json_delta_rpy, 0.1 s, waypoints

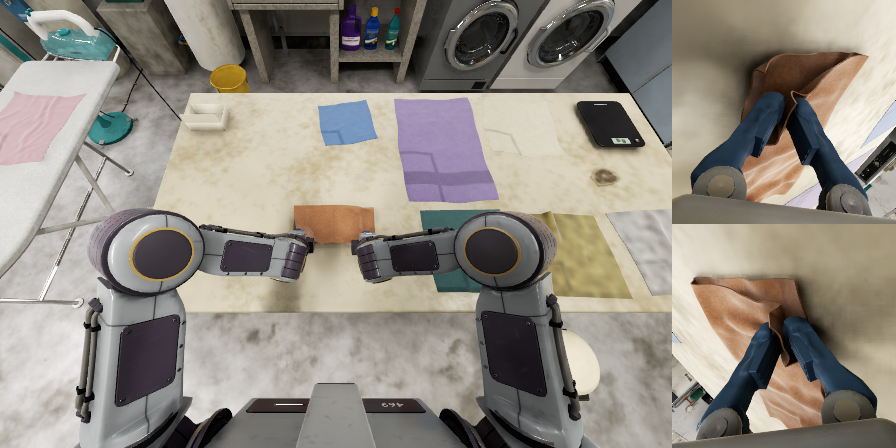R 419 -85 840, 58 0 -81, -81 0 -58, 1. L 420 103 854, 58 1 -82, 82 0 58, 2. Base. Head 0 69. Camera 216 0 1479, 36 0 -93, 0 -100 0

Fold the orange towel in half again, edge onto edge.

{"right": {"position": {"x": 0.0, "y": 0.0, "z": -6.0}, "grip": 0.00}, "left": {"position": {"x": -0.1, "y": -0.7, "z": 0.7}, "rotation": {"roll": 0.0, "pitch": -0.3, "yaw": 0.0}, "grip": 0.00}, "base": {"forward": 0.1, "left": 0.0, "turn_left": 0.0}, "head": {"pan": 1.0, "tilt": 0.0}}
